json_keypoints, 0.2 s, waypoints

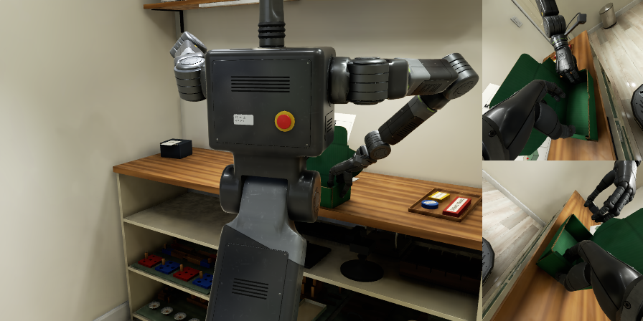R 391 -107 861, 11 8 -99, 26 96 11, 4, tips 16 38 123, 23 58 124, 6 57 124, -10 43 56, -22 42 51. L 419 60 962, 5 -10 -99, -15 98 -11, 62, tips 15 -8 125, 24 -86 126, 6 -86 125, -10 -41 66, -21 -39 60. Base. Camera -1102 -363 1367, 90 37 -25, 37 -93 -3
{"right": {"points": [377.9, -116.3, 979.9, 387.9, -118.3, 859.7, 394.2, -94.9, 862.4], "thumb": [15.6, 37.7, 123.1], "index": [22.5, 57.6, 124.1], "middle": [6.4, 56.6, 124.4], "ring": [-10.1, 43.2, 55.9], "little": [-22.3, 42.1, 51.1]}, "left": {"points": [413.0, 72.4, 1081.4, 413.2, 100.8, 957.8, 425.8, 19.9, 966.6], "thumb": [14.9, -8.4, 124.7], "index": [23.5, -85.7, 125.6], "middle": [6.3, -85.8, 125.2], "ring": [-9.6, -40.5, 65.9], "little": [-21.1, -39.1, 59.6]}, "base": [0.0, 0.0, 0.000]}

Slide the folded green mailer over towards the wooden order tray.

{"right": {"points": [377.6, -115.0, 980.0, 388.1, -115.0, 860.0, 393.3, -95.8, 862.1], "thumb": [17.1, 55.1, 116.3], "index": [21.6, 50.7, 121.6], "middle": [5.7, 47.3, 119.8], "ring": [-10.2, 43.1, 56.3], "little": [-21.9, 42.1, 51.2]}, "left": {"points": [412.7, 74.0, 1081.4, 412.8, 102.6, 957.7, 425.5, 21.2, 966.6], "thumb": [14.9, -8.1, 124.7], "index": [24.0, -85.1, 125.8], "middle": [6.3, -86.0, 125.2], "little": [-20.6, -39.1, 58.9]}, "base": [-2.3, -12.4, 0.000]}
